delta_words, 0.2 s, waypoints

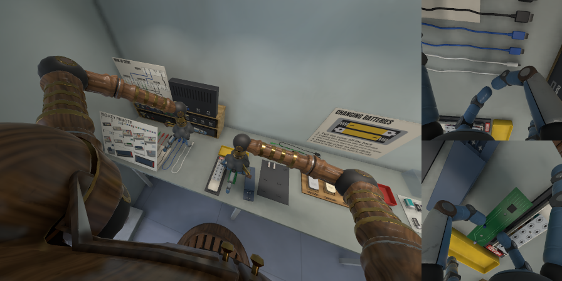R 143 788 383, 1 100 -1, -93 1 37, 38, tips 0 -28 162, 135 0 166, -1 29 162, -138 0 164. L -167 760 578, 0 100 -1, -50 1 87, 7, tips 0 13 163, 146 0 158, 0 -13 163, -146 0 158. Base. Head 20 52. Camera 838, 0 79 62, 100 0 0

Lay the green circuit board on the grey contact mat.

R left 63 down 4 away 20 tipaway 0 close 3t500501500i500500500m500498499r499500499 L right 0 tipaway 0 open 1i499500501m500500500r501500501 B500500500 E499500
